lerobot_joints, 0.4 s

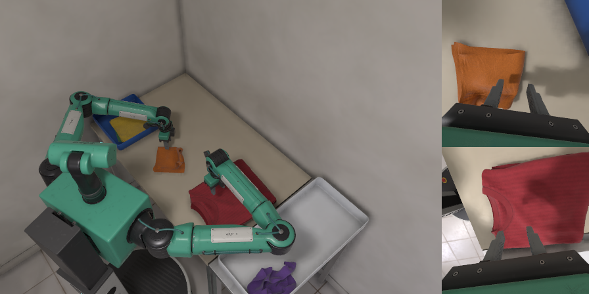R joints 93 61 -87 130 -86 93 -2, 435 -251 202, 0 0 -100, 95 -31 0, 43. L joints 86 36 -100 96 -95 78 -4, 602 163 59, -1 0 -100, 90 43 0, 45. Torso joints 638. Base. Camera -252 -698 1543, 52 33 -79, 53 -85 0
{"right_j1.pos": 92.7, "right_j2.pos": 61.0, "right_j3.pos": -86.9, "right_j4.pos": 130.2, "right_j5.pos": -85.6, "right_j6.pos": 93.0, "right_j7.pos": -2.4, "right_grip.pos": 39, "left_j1.pos": 85.7, "left_j2.pos": 35.9, "left_j3.pos": -100.0, "left_j4.pos": 95.7, "left_j5.pos": -94.8, "left_j6.pos": 78.0, "left_j7.pos": -4.2, "left_grip.pos": 41, "t1.pos": 637.7, "forward.pos": 0.0, "left.pos": 0.0, "turn_left.pos": 0.0}

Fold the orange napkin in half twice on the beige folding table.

{"right_j1.pos": 92.7, "right_j2.pos": 61.0, "right_j3.pos": -86.9, "right_j4.pos": 130.2, "right_j5.pos": -85.6, "right_j6.pos": 93.0, "right_j7.pos": -2.3, "right_grip.pos": 39, "left_j1.pos": 83.9, "left_j2.pos": 34.2, "left_j3.pos": -100.2, "left_j4.pos": 93.1, "left_j5.pos": -95.8, "left_j6.pos": 76.3, "left_j7.pos": -3.3, "left_grip.pos": 41, "t1.pos": 637.7, "forward.pos": 0.0, "left.pos": 0.0, "turn_left.pos": 0.0}
